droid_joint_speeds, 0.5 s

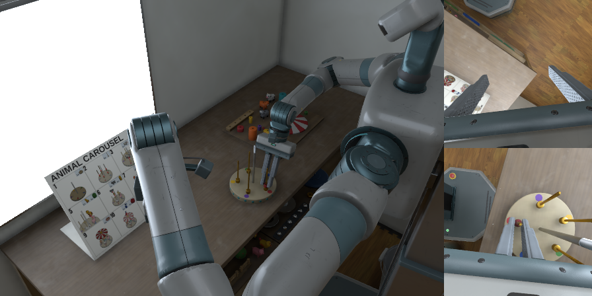R joints 54 44 -84 130 -121 71 -4, 406 -89 814, 1 34 -94, 100 -4 -1, 15. L joints 106 86 -79 125 107 -111 75, 384 481 1154, 0 0 -100, -55 83 0, 128. Torso joints 746. Base. Camera 19 877 1818, 39 -67 -63, -86 -50 -1

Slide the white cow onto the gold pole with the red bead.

[0.01, 0.00, 0.00, 0.00, 0.01, 0.01, 0.00, 0.79, 0.00, 0.00, 0.00, 0.00, 0.00, 0.00, 0.00, 0.00, 0.000, 0.000, 0.000, 0.000]
